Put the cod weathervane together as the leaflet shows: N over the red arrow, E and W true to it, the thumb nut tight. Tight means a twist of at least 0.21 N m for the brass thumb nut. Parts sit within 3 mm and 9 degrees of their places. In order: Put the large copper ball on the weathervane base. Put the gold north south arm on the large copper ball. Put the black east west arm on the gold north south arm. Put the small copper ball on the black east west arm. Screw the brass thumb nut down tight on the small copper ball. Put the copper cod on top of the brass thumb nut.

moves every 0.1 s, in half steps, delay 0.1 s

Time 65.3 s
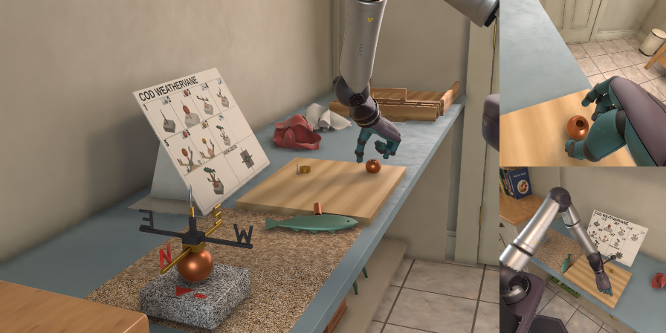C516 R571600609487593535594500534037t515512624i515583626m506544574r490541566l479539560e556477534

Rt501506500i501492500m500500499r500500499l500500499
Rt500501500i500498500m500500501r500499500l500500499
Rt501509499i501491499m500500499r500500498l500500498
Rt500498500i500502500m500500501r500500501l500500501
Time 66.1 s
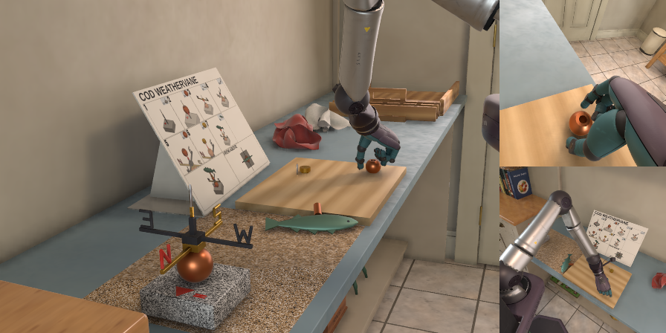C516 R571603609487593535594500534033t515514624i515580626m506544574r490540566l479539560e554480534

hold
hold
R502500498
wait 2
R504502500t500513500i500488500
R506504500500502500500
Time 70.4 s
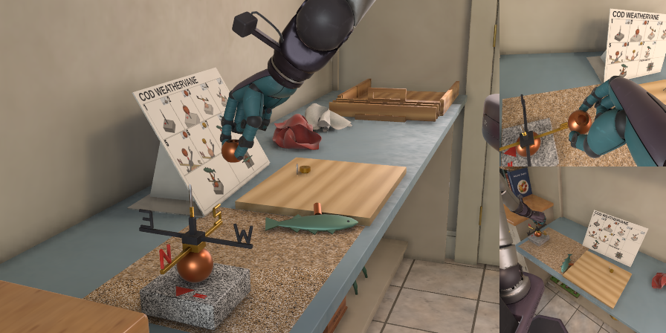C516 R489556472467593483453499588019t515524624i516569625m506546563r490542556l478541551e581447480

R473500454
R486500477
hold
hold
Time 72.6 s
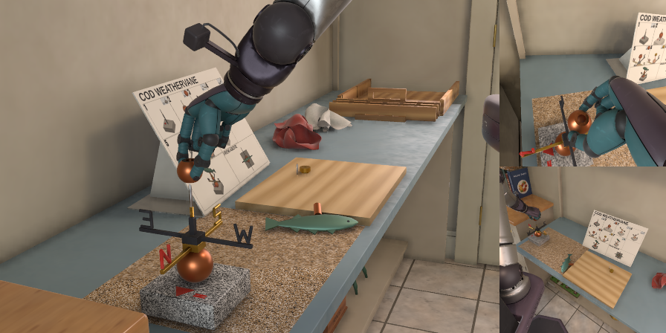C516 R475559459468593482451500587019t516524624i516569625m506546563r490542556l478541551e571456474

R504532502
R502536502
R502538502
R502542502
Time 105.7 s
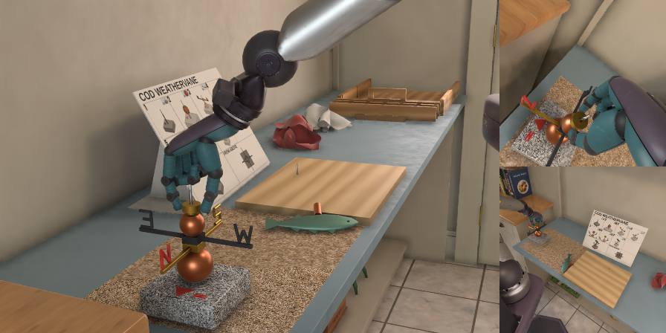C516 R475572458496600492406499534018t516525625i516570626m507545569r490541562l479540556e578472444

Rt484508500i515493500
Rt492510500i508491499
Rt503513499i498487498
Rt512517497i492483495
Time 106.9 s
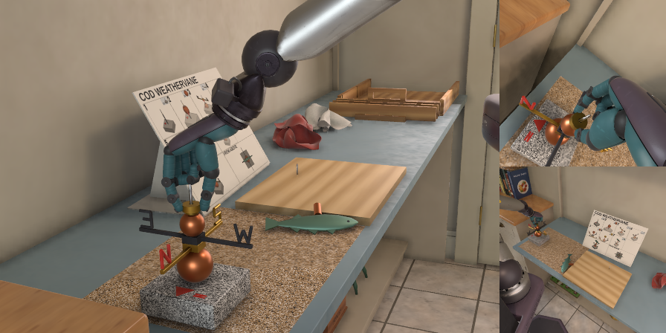C516 R475572458496600492406499534010t509531625i522564626m507545569r490541562l479540556e577472444

hold
Rt509520493i500482494
Rt502498500i498502500
Rt501496500i498505500
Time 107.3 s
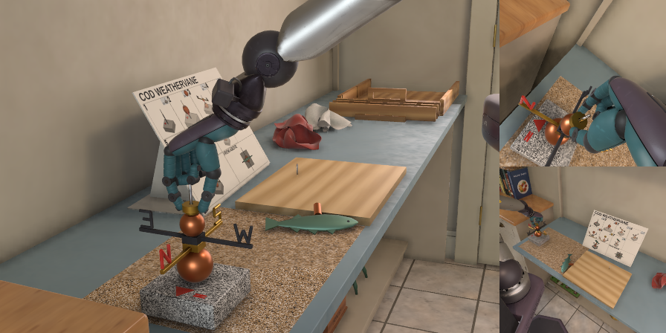C516 R475572458496600492406499534012t517529625i515566625m507545569r490541562l479540556e577472444

Rt498496500i500505500
Rt492498500i506502500
Rt486502500i513497500
Rt483506500i516493500
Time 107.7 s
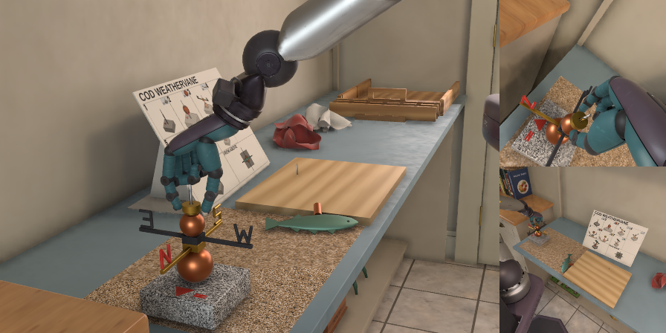C516 R475572458496600492406499534018t513525625i518571625m507545569r490541562l479540556e577472444

Rt488508500i511492500
Rt499511499i503490498
Rt509516498i494485496
Rt514518496i491483494
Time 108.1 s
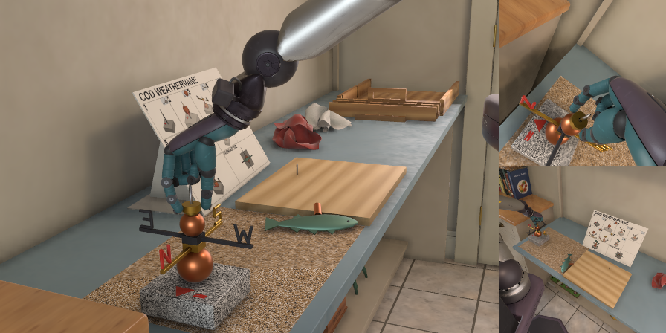C516 R475572458496600492406499534003t500535625i531561625m507545569r490541562l479540556e577472444

Rt515511498i493487496
hold
Rt515511497i493487495
Rt514513496
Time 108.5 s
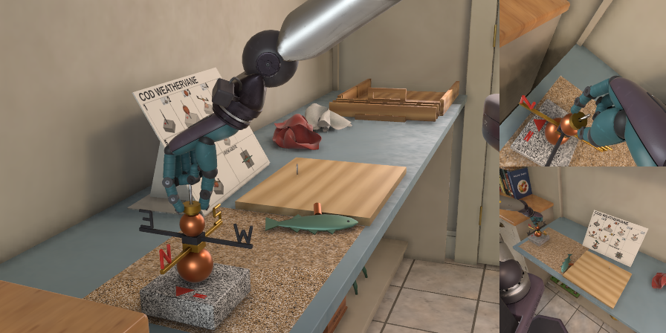C516 R475572458496600492406499534004t504534625i528561625m507545569r490541562l479540556e577472444

Rt514514495i492486494
Rt514516494i494485494
Rt513518493i494484493
Rt511519493i496483494
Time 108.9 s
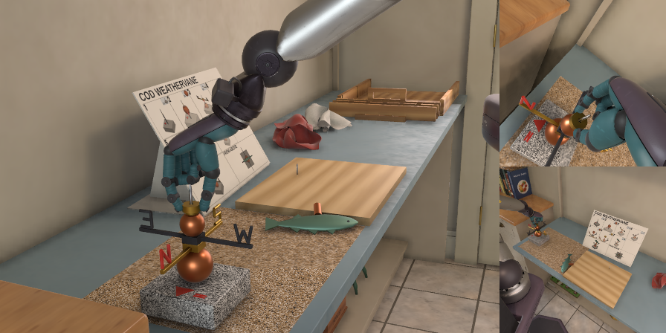C516 R475572458496600492406499534010t511530625i521564626m507545569r490541562l479540556e577472444

Rt509520493
Rt502499499i498502500
Rt501496499i500505500
Rt500495500
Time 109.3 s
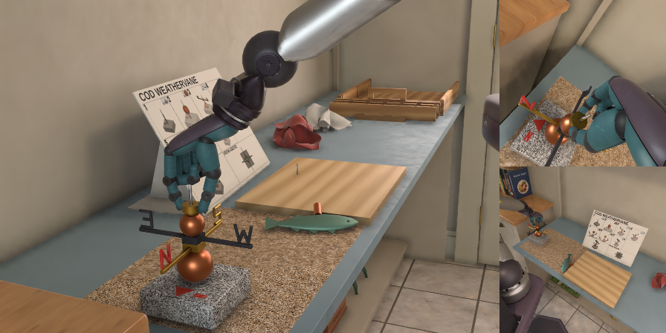C516 R475572458496600492406499534013t517529624i515567625m507545569r490541562l479540556e577472444

Rt495497500i504503500
Rt488500500i510499500
R502500504t483505500i515495500
Rt485508500i514493500
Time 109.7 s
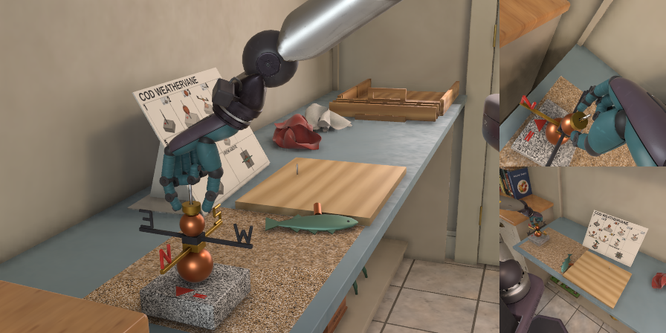C516 R475572458496600492406499534017t509526624i521570625m507545569r490541562l479540556e577472444

Rt494510500i506491499
Rt505514499i497487497
Rt513517498i492483495
Rt515511499i492486496
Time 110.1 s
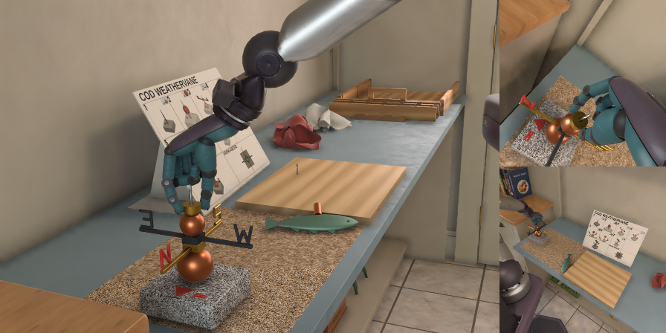C516 R476572458496600492406499534003t501535624i530560625m507545569r490541562l479540556e577472444

hold
Rt515511497i493487495
Rt514513496i493486494
Rt514515495i492486494
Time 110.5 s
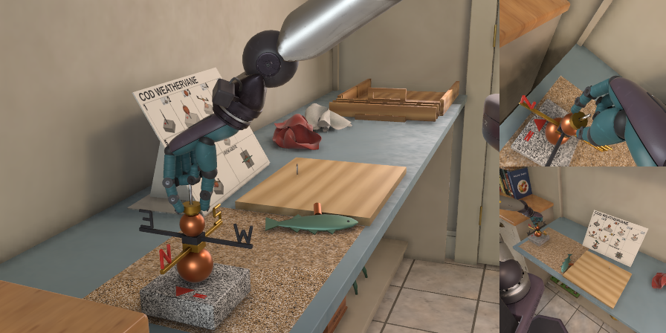C516 R475572458496600492406499534006t505533625i528562626m507545569r490541562l479540556e577472444

Rt513516494i492485493
Rt513518493
Rt511519493i496483494
hold
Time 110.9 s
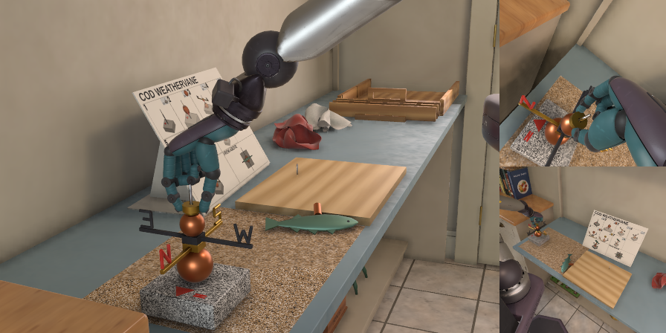C516 R475572458496600492406499534011t514530625i519565625m507545569r490541562l479540556e577472444

Rt502500499i496501500
Rt500497499i498503500
Rt500495499i499505500
Rt498496500i502503500
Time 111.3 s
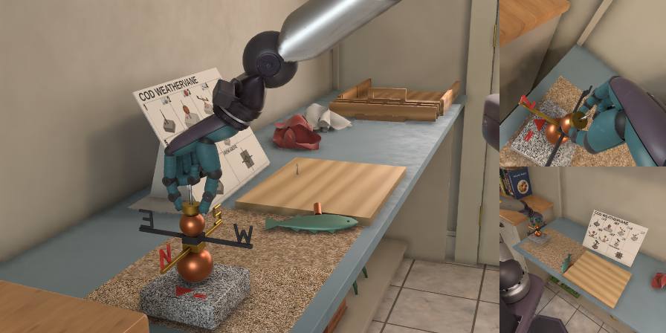C516 R476572458496600492406499534014t517528624i515568625m507545569r490541562l479540556e577472444

Rt491499500i508501500
Rt485504500i514496500
Rt483508500i515493500
Rt490509500i510492500
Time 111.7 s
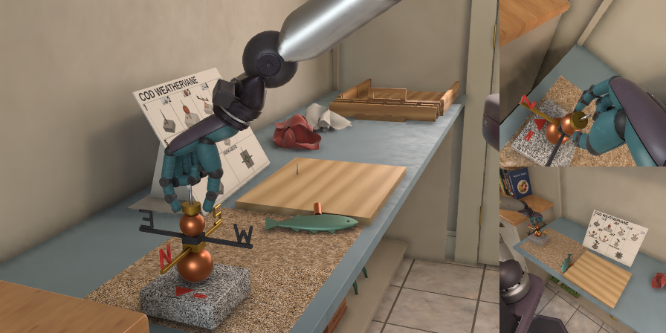C516 R476572458496600492406499534015t506527624i525569626m507545569r490541562l479540556e577472444

Rt500512499i500489498
Rt510516498i493484496
Rt513517497i491483494
Rt515510499i493487496
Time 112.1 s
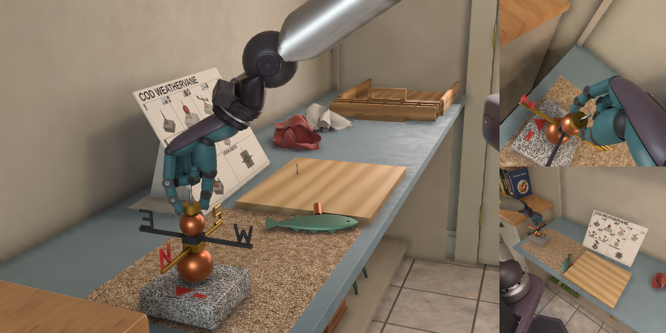C516 R475572458496600492406499534002t501536624i530560625m507545569r490541562l479540556e577472444

Rt515510498i493487495
Rt515511497i493487494
Rt515513496i493486494
Rt515515495i493485494
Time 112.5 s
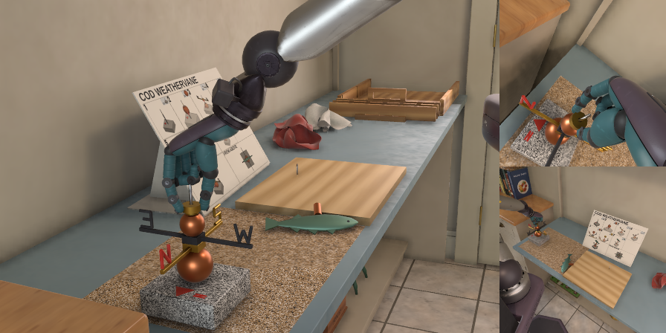C516 R475572458496600492406499534006t505533625i526563626m507545569r490541562l479540556e577472444

Rt514516494i493484494
Rt513517493
Rt512519493i496482494
hold
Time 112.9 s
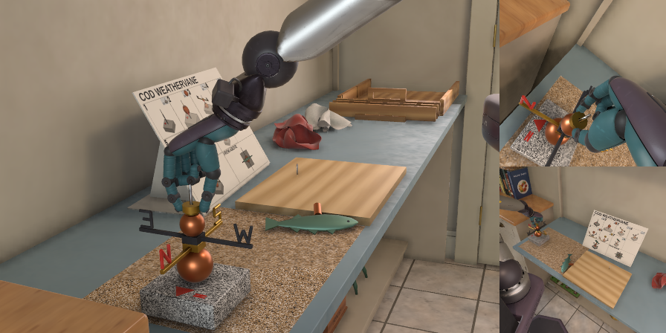C516 R475572458496600492406499534011t513529625i518566626m507545569r490541562l479540556e577472444

Rt503499500i497502500
Rt501496500i499505500
hold
Rt493497499i505502499
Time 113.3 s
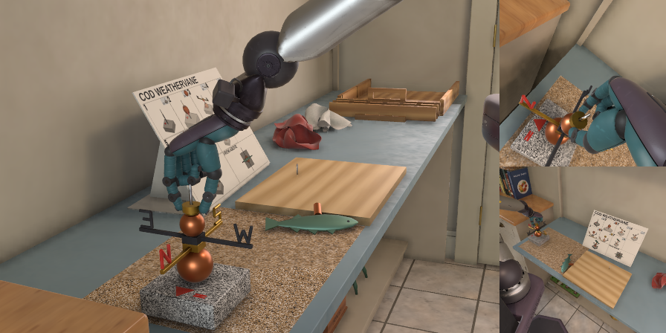C516 R476572458496600492406499534016t517527625i514569626m507545569r490541562l479540556e577472444

Rt487501500i512498500
Rt483506500i516494500
Rt487508500i513492500
Rt496511499i504490499
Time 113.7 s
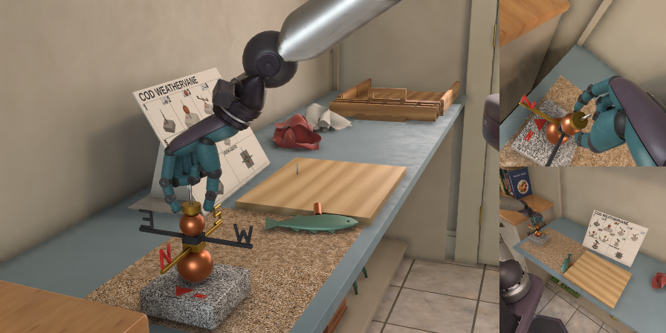C516 R476572458496600492406499534013t502528625i528567626m507545569r490541562l479540556e577472444

Rt507515499i495486497
Rt513517497i491483494
Rt515511499i493487496
Rt515510498
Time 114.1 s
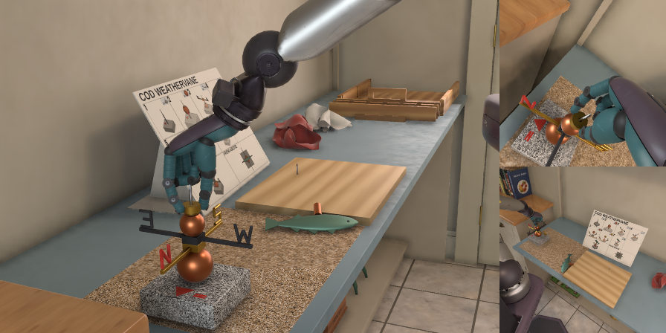C516 R476572458496600492406499534002t501536624i529560625m507545569r490541562l479540556e577472444

Ri493487495
Rt514512496i492486494
Rt514514495
Rt514516494i493485493
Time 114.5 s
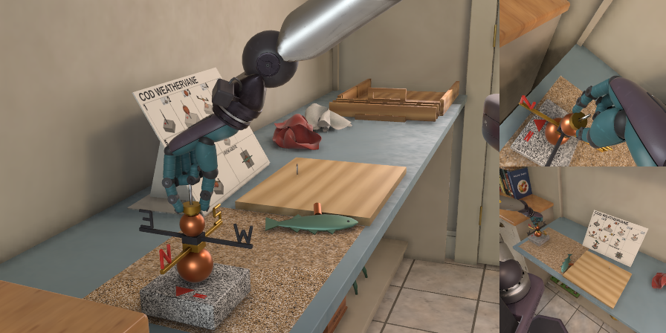C516 R475572458496600492406499534007t506532625i525563626m507545569r490541562l479540556e577472444

Rt514517493
hold
Rt510519493i499482494
Rt503500499i497501500
